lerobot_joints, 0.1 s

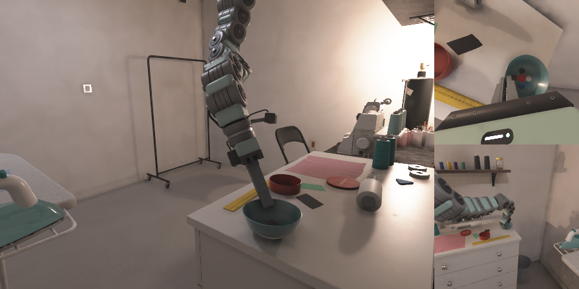R joints 10 10 -29 12 -23 -28 70, 554 422 44, -3 43 -90, 72 63 28, 5. Torso joints 528. Base. Camera 1018 693 296, -73 -65 -22, -66 75 -2
{"j1.pos": 10.2, "j2.pos": 10.0, "j3.pos": -28.5, "j4.pos": 11.7, "j5.pos": -22.8, "j6.pos": -27.8, "j7.pos": 69.9, "grip.pos": 5, "t1.pos": 528.4, "forward.pos": 0.0, "left.pos": 0.0, "turn_left.pos": 0.0}

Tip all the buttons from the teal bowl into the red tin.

{"j1.pos": 8.5, "j2.pos": 9.4, "j3.pos": -29.5, "j4.pos": 13.6, "j5.pos": -25.5, "j6.pos": -29.5, "j7.pos": 68.2, "grip.pos": 0, "t1.pos": 528.6, "forward.pos": -0.1, "left.pos": 0.1, "turn_left.pos": 0.0}
